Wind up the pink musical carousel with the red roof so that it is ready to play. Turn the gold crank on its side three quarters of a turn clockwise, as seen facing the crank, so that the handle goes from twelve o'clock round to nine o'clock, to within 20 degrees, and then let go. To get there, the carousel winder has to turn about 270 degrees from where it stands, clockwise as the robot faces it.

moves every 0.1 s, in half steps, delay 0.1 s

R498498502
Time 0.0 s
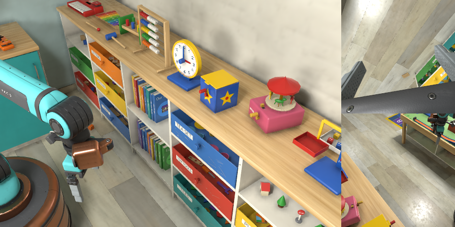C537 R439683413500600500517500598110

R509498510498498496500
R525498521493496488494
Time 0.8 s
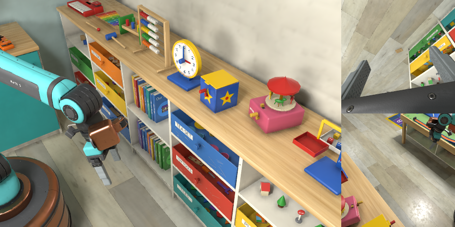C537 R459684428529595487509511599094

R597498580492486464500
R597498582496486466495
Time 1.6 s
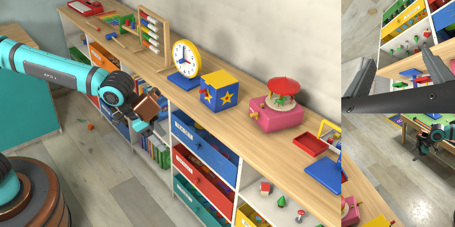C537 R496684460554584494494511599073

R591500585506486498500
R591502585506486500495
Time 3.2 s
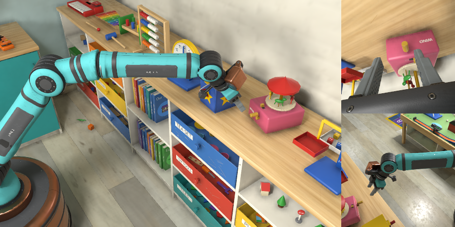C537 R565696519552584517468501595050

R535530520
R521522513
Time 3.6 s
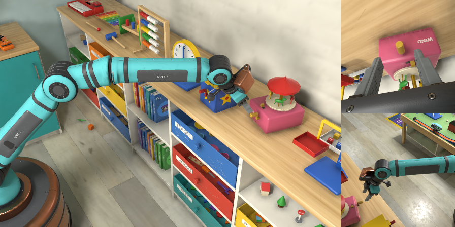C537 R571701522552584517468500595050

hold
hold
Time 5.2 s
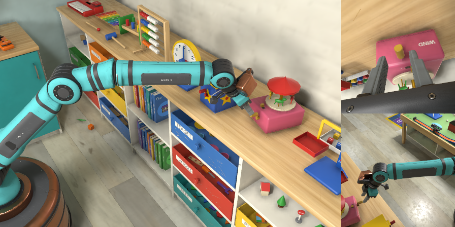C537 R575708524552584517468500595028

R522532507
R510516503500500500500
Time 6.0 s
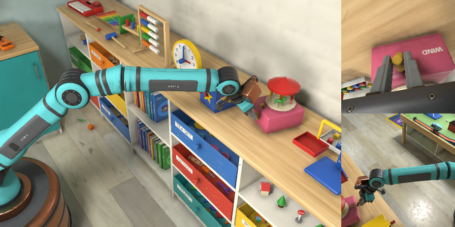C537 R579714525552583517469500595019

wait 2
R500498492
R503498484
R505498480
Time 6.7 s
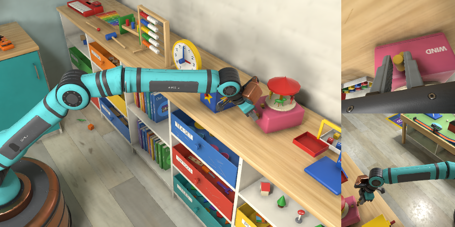C537 R580714523552583518469500595019

R503502480
R503504484
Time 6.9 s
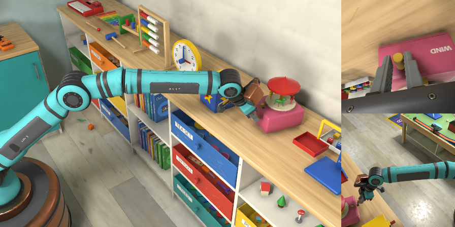C537 R580715521552583518469500595019

R501506486
R499508490
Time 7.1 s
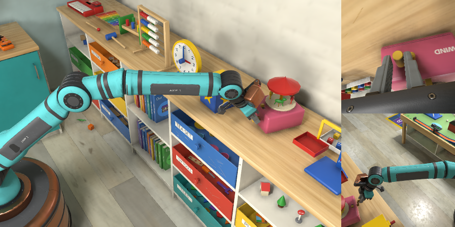C537 R581716520552583518468500595019

R498508496
R496508502
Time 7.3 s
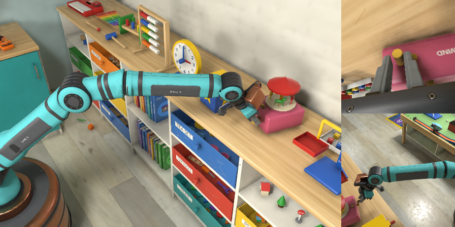C537 R581717519552583518469500595019

R496510506
R496514506
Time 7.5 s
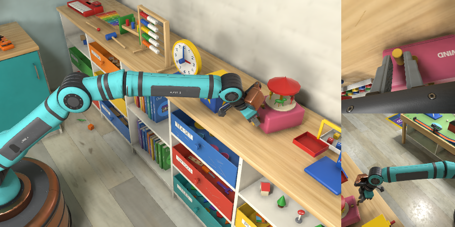C537 R581718519552583518469500595019

R496514506
R494516504
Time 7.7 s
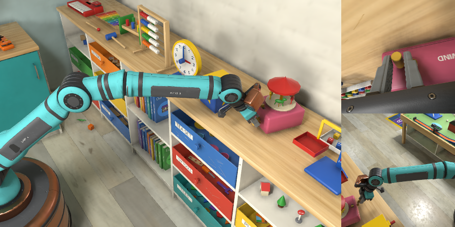C537 R581720520552583517469500595019

R494518506
R494520508
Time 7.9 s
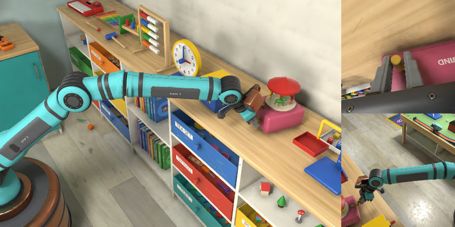C537 R581721520553583517469500595019

R495518510
R493518512
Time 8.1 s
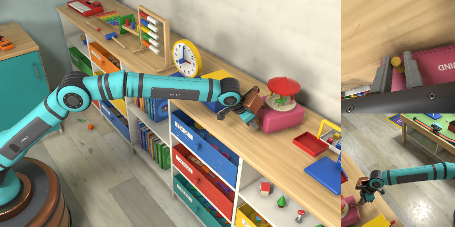C537 R580724521552583517469500595019

R493516514
R493510514
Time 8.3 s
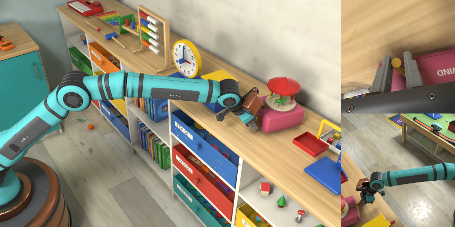C537 R580726523552583517469500595019

R493506516
R491500517
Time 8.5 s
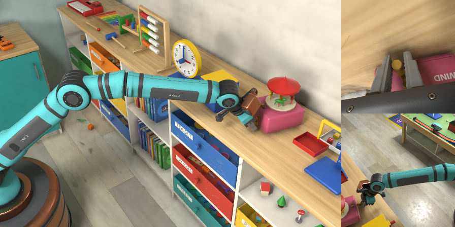C537 R579727524552583517469500595019

R491496519
R491492517
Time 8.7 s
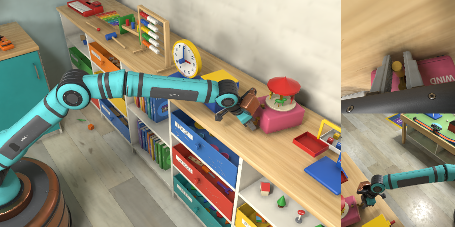C537 R579727526552583517469500595019

R491490519
R493488516
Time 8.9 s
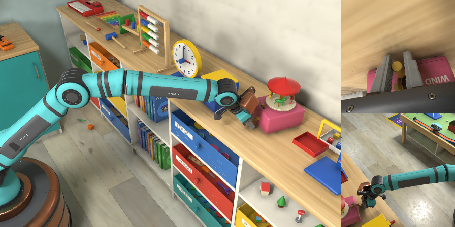C537 R578727528553583517469500595019

R493484514
R495480510
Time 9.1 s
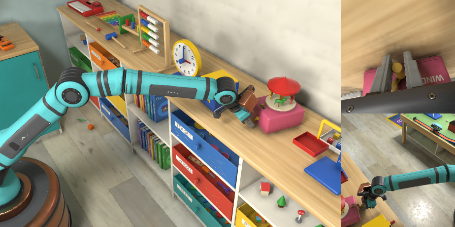C537 R578726529552583517469500595019

R494478508
R496482504
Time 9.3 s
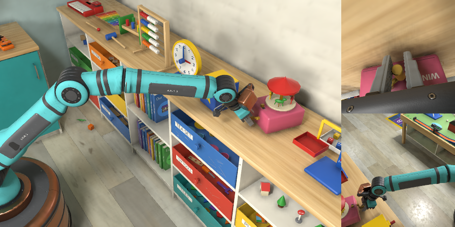C537 R577725530552583517469500595019

hold
hold
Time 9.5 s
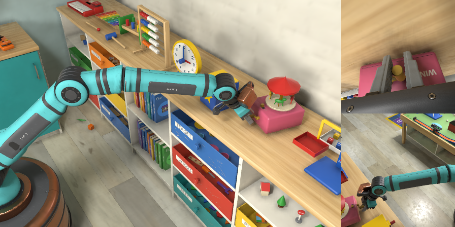C537 R577723531552583517469500595019

hold
R498496498500500500521
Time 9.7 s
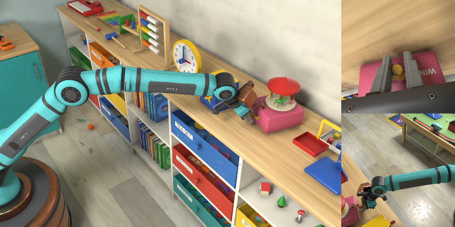C537 R577723531552583517469500595019

R496492496500500500540
R490482495500500500529
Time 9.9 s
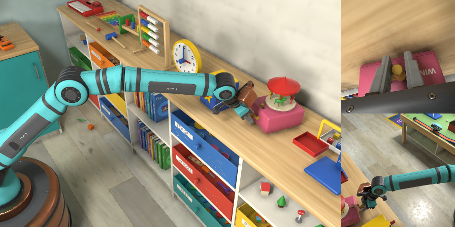C537 R577723531552583517469500595042

R479468491500500498527
R465450486
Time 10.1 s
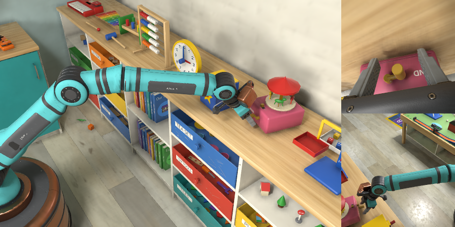C537 R576722530552583517469500595070

R449434483500500500520
R437418478
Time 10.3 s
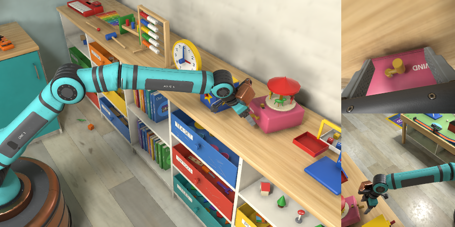C537 R573717529553583517469500595090

R426412476500500500510
R428418476
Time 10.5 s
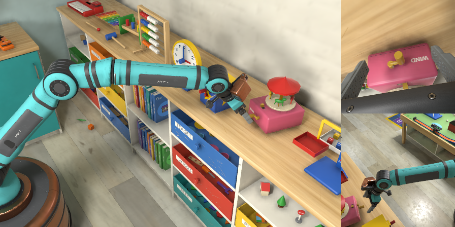C537 R567709527553583517469500595109

R437430480
R453452483
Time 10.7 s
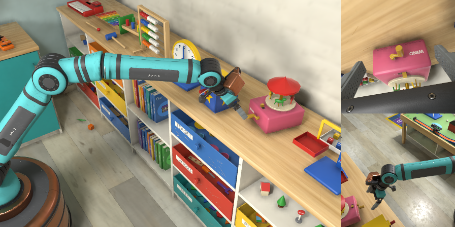C537 R560702525553583517469500595110

R467468488
R482482493
